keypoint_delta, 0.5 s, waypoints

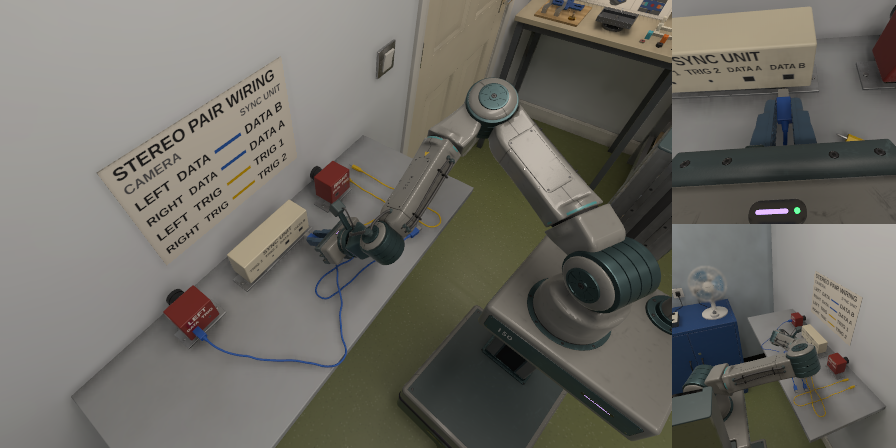R -80 758 536, -66 58 48, 59 0 81, 15. Base. Camera 821, -3 80 61, 100 4 0

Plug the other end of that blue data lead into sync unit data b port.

R498502506511500516495500492 B500500500
